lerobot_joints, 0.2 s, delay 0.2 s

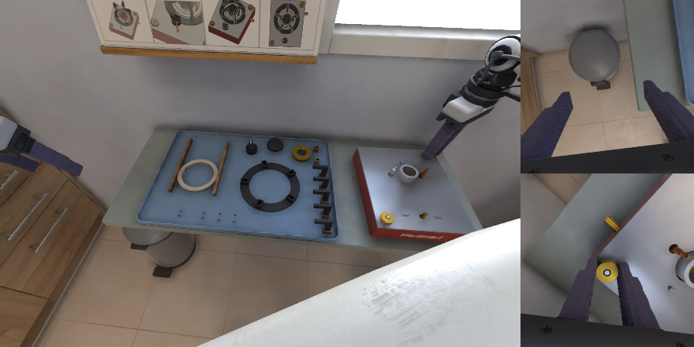R joints 56 84 -63 76 -91 83 -17, 384 -611 70, -1 0 -100, -15 99 1, 27. L joints 95 51 -97 85 -89 70 -171, 590 286 144, 28 -13 -95, -44 -90 0, 93. Torso joints 342. Base. Head -20 52. Camera 140 -25 524, 58 -21 -79, -34 -94 0
{"right_j1.pos": 56.1, "right_j2.pos": 84.1, "right_j3.pos": -62.9, "right_j4.pos": 76.1, "right_j5.pos": -91.4, "right_j6.pos": 83.3, "right_j7.pos": -17.4, "right_grip.pos": 21, "left_j1.pos": 95.1, "left_j2.pos": 51.3, "left_j3.pos": -96.9, "left_j4.pos": 85.4, "left_j5.pos": -89.2, "left_j6.pos": 69.5, "left_j7.pos": -171.5, "left_grip.pos": 73, "t1.pos": 342.0, "forward.pos": 0.0, "left.pos": 0.0, "turn_left.pos": 0.0, "pan.pos": -20.0, "tilt.pos": 51.9}

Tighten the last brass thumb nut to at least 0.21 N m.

{"right_j1.pos": 56.1, "right_j2.pos": 84.1, "right_j3.pos": -62.9, "right_j4.pos": 76.1, "right_j5.pos": -91.5, "right_j6.pos": 82.9, "right_j7.pos": -17.9, "right_grip.pos": 33, "left_j1.pos": 95.1, "left_j2.pos": 51.3, "left_j3.pos": -96.9, "left_j4.pos": 85.5, "left_j5.pos": -89.2, "left_j6.pos": 69.5, "left_j7.pos": -171.5, "left_grip.pos": 73, "t1.pos": 342.0, "forward.pos": -0.1, "left.pos": 0.0, "turn_left.pos": 0.0, "pan.pos": -20.0, "tilt.pos": 51.8}
